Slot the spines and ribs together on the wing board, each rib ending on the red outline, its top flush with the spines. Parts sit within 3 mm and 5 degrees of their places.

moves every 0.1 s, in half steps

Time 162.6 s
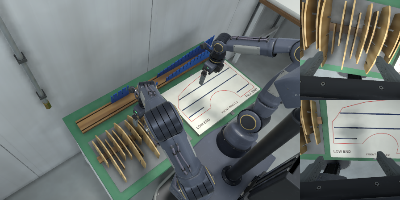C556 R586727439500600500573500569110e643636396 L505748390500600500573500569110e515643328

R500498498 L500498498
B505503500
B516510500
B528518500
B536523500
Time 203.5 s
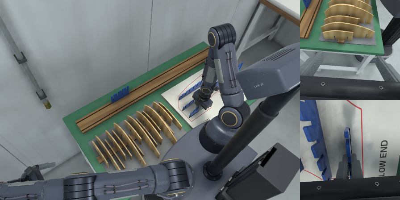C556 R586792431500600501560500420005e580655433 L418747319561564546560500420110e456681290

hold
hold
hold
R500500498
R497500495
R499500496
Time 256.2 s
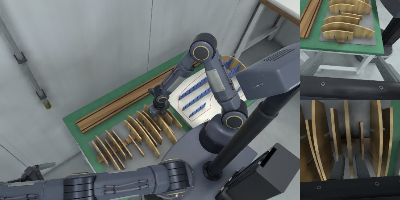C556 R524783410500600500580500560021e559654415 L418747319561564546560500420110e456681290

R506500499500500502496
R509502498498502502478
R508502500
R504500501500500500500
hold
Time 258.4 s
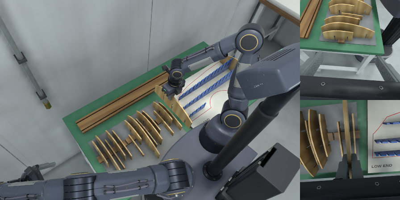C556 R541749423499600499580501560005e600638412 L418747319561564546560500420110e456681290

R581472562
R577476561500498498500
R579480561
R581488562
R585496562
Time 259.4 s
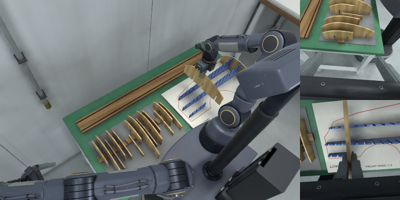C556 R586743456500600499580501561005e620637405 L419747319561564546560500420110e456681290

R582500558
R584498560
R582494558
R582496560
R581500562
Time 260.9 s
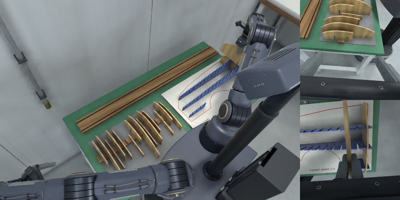C556 R648743504500600499580501561005e622656436 L419747319561564546560500420110e456681290

R530512521
R518518510
R507520504
R502516500
R502508498
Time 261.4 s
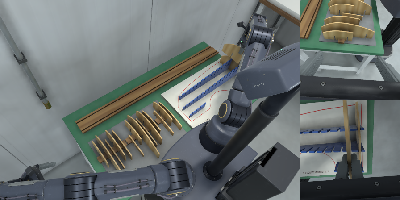C556 R653748507500600500580500560005e624661440 L419747319561564546560500420110e456681290

hold
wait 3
R500498498
R498498498
hold
hold
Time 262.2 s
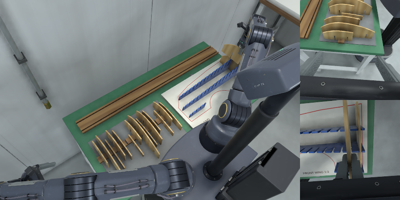C556 R653748507500600500580500560005e624661440 L419747319561564546560500420110e456681290

hold
R503500496
R503502495500502500500
R503504495
R503506496
R500510498
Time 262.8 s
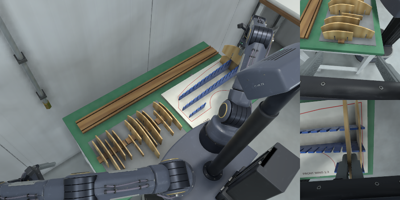C556 R653750506500600500580500560005e624661440 L419747319561564546560500420110e456681290

R500512498
R500510498
R500508498
R500508500
R502508498
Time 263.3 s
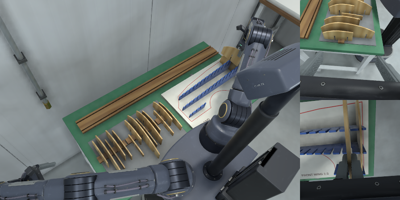C556 R653753506500600500580500560005e624662441 L419747319561564546560500420110e456681290

R502508498
R500508498
R500510500
R500510500
R502510498
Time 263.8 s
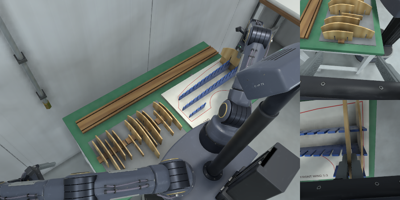C556 R653756506500600500580500560005e624663442 L419747319561564546560500420110e456681290

R503510496
R503510496
R502510498
R500510498
R500510498
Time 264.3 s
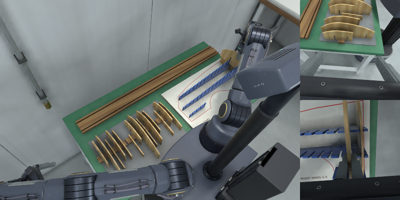C556 R653759506500600500580500560005e625664443 L419747319561564546560500420110e456681290

R500510498
R501510496
R501508496
R501508496
R500510498
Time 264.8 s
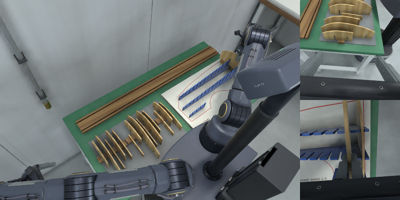C556 R653762506500600500580500560005e625665443 L419747319561564546560500420110e456681290

R500510498
R500508498
R500504498
R500502500
hold
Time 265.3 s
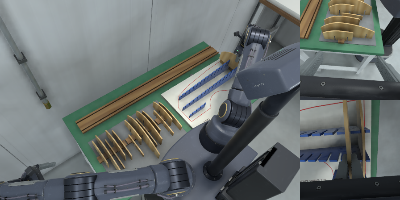C556 R653764506500600500580500560005e625666444 L419747319561564546560500420110e456681290

hold
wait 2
R500500500500498502500
R502502500
R502506500
R502510498
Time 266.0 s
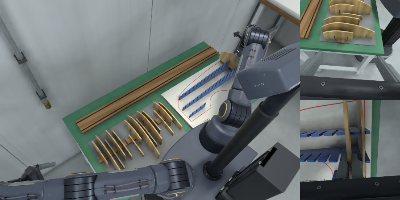C556 R653765507499600499580501560005e625667445 L419747319561564546560500420110e456681290

R502510498
R502510498
R502508498
R500508498
R500508498
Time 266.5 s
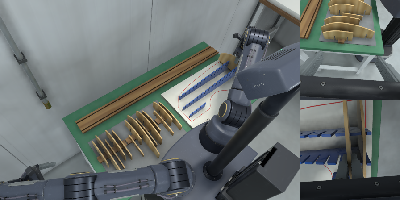C556 R653768506499600499580501560005e626669446 L419747319561564546560500420110e456681290

R500508498
R500510500
R500510500
R500510498
R500508498502500500500
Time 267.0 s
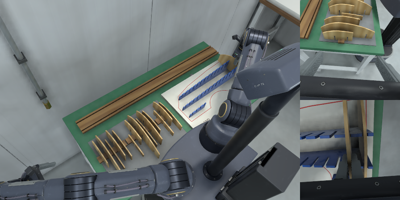C556 R653771506499600499580501560005e626670447 L419747319561564546560500420110e456681290

R503508496
R502508498
R500510498
R500508498
R502508498
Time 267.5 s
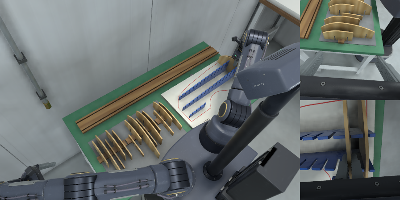C556 R653774506499600500580501560005e626671447 L419747319561564546560500420110e456681290

R502508498
R500510498
R500510498
R500510498
R502508498
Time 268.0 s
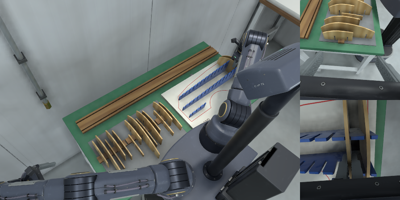C556 R653777506499600500580501560005e627673448 L419747319561564546560500420110e456681290

R502506498
R502504498
R502502500
R500502500
R500502498
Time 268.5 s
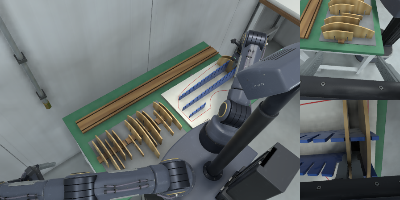C556 R653779506500600500580501560005e627674449 L419747319561564546560500420110e456681290

R500504498
hold
R502504498
hold
hold
R500498498500500500500
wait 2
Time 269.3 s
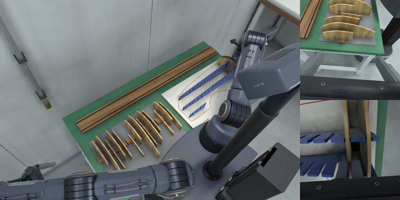C556 R653779506500600499580501560005e626674449 L419747319561564546560500420110e456681290

hold
R502500498500500500514
R502500498500500500510
hold
hold
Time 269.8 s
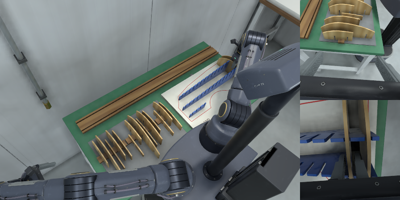C556 R653779506500600499580501560016e626674449 L419747319561564546560500420110e456681290

hold
R500498500
R500494500
R500484500502500500500
R500470498
R498454498
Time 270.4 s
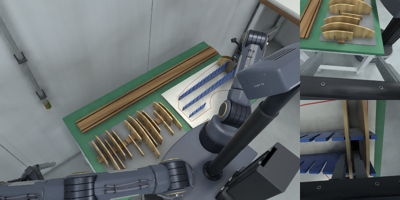C556 R653776506500600500580500560015e626672448 L419747319561564546560500420110e456681290

R491448492
R476452479
R457466461500500500504
R436482446
R424494435
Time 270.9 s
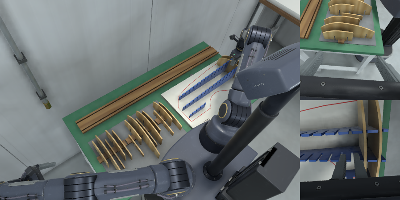C556 R644766499500600501580500560016e622660440 L419747319561564546560500420110e456681290

R418500432
R418502432
R417502436
R416502440
R418500442
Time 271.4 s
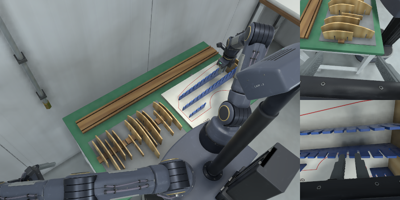C556 R621766482500600501580500560019e615649430 L419747319561564546560500420110e456681290

R416500442500500502503
R418500440
R421500437
R422500433
R422498435500500500503
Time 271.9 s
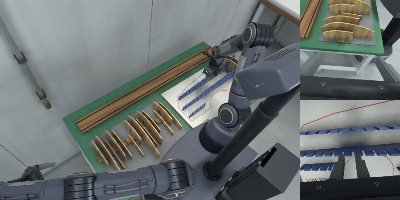C556 R598766465500600501580500560022e609643422 L419747319561564546560500420110e456681290

R414500431498500502496
R414502433
R416504434500500500500
R419502436500502500507
R419502436
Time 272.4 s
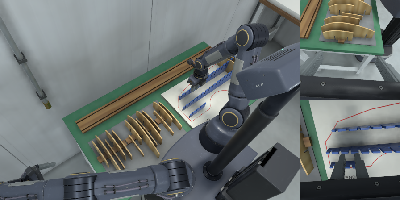C556 R575767447500600501580500560018e600640417 L418747319561564546560500420110e456681290

R417504436500500502500
R415502436e437498477
R415500436
R415500436
R415500438
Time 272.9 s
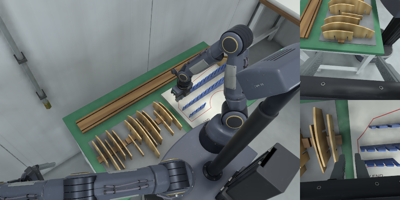C556 R551767430500600501580500560019e583640410 L418747319561564546560500420110e456681290

R418502440
R420506441500500502504
R418506440
R417502436
R418498432
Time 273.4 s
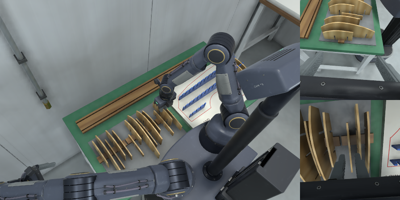C556 R528769413499600501580500560022e567643401 L418747319561564546560500420110e456681290

R420496432
R421498439
R421502445
R426508444
R442520453
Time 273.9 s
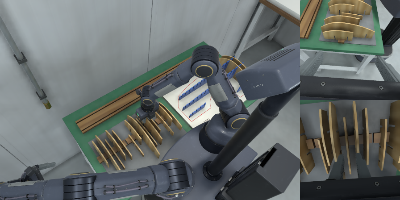C556 R506769397500600501580500560023e554648389 L418747319561564546560500420110e456681290

R464538468500500502503
R482550486
R495552497
R500548500
R502536498500500500495
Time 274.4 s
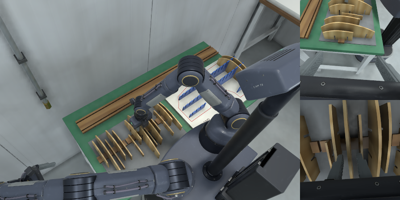C556 R500782392499600501580500560026e543657387 L418747319561564546560500420110e456681290

R502524498
R502510500
R502502500500500500505
hold
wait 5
R504498503
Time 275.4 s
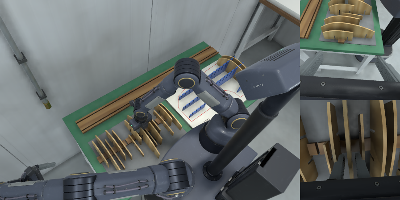C556 R500785392500600501580500560021e541659387 L418747319561564546560500420110e456681290

hold
hold
hold
R503496496498498502496
R505494495498498502478
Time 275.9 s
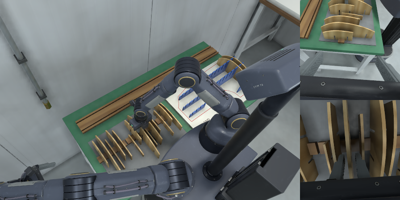C556 R500785392499600500580501560021e541659388 L418747319561564546560500420110e456681290

R505494497
hold
hold
hold
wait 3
R502486498
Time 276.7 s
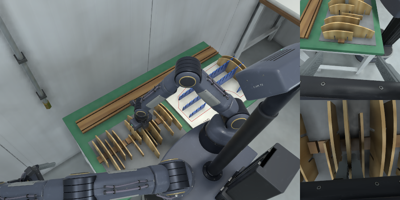C556 R500784392499600500580501560005e542659388 L418747319561564546560500420110e456681290

R502472498
R502458498
R502450498
R504438501
R504426501
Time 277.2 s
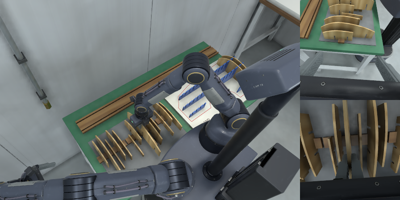C556 R501773392499600500580501560005e549652387 L418747319561564546560500420110e456681290

R509416504
R516414511
R535430528
R556450544
R571466553
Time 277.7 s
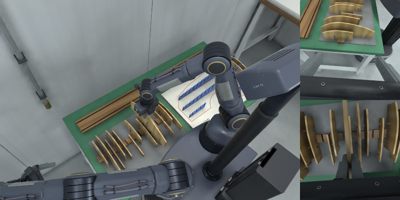C556 R508754397499600500580501560005e565641390 L418747319561564546560500420110e456681290

R578472557
R584474558
R586474557
R584480558500502498500
R585484564
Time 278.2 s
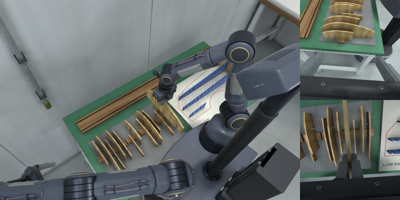C556 R530747413499600500580501560005e586635398 L418747319561564546560500420110e456681290

R585488564500500498500
R584492560
R585496562
R583498564
R581500564
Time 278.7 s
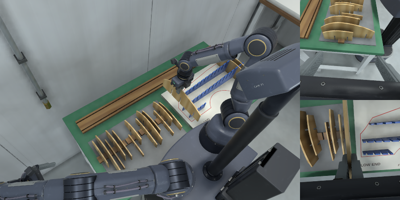C556 R552746430499600500580501560005e604634402 L418747319561564546560500420110e456681290

R581500562
R584500560
R588502559
R589502561
R583500564
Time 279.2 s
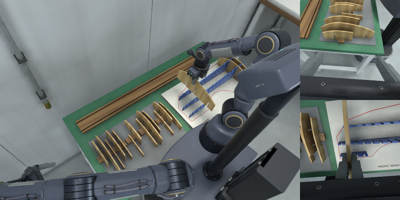C556 R574746447499600500580501560005e614635403 L419747319561564546560500420110e456681290

R581498564
R581496564
R583498564
R585500562
R586500559
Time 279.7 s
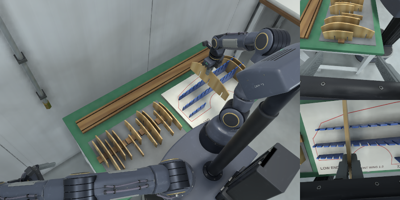C556 R596746464499600500580501560005e614637407 L419747319561564546560500420110e456681290

R584498556
R584498560
R583498562e477518544
R582498560
R584498560
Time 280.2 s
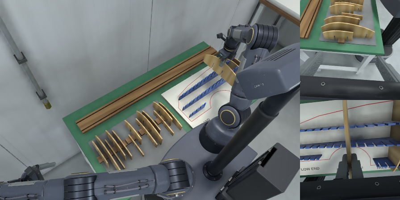C556 R618746480499600500580501560005e610641418 L419747319561564546560500420110e456681290

R586500561
R587500561
R580500557
R569500551
R557502542
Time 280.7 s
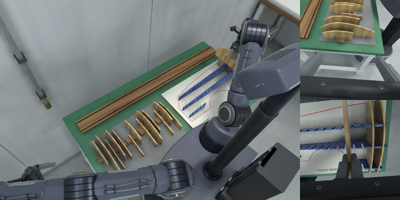C556 R640746496499600499580501560005e612651433 L419747319561564546560500420110e456681290

R544504534
R530512523
R518518514
R509522506
R502518500
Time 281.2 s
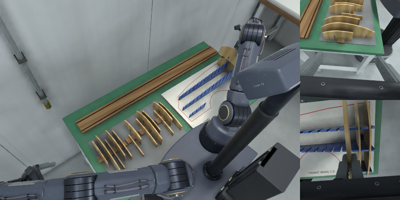C556 R647750502500600500580500560005e614658439 L419747319561564546560500420110e456681290

R501510496
hold
hold
hold
hold
R500502498
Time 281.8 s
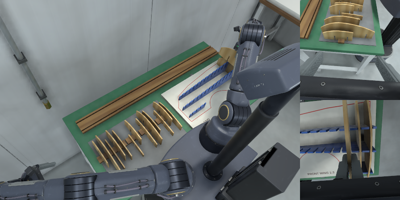C556 R647751501500600500580500560005e614658440 L419747319561564546560500420110e456681290

R498506498
R498508498
R500508498
R502508498
R502508498
